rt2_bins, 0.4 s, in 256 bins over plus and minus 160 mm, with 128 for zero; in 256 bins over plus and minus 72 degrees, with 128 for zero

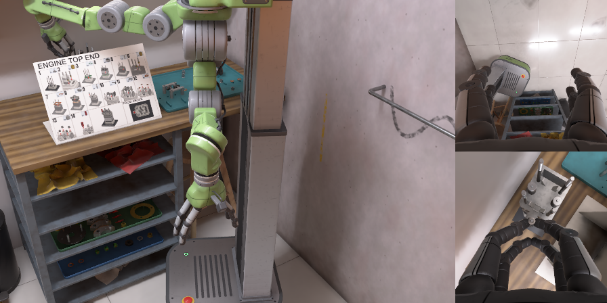R 598 -507 1016, -22 -37 -90, -87 49 1, 4, tips 18 -9 147, 18 11 147, -18 6 145, -18 -6 145. L 96 468 924, 0 0 -100, 93 37 0, 126, tips 18 74 147, 18 -74 147, -18 -74 147, -18 74 147. Base. Camera 159 1439 1782, -10 -84 -54, -99 10 2

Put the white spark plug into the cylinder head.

0 128 125 122 128 128 128 255 128 128 128 128 128 128 128 128 128 128 128 128 128 128 128 128 128 128 0 128 128 128 128 128 128 128 128 128 128 128 128 128 128 128
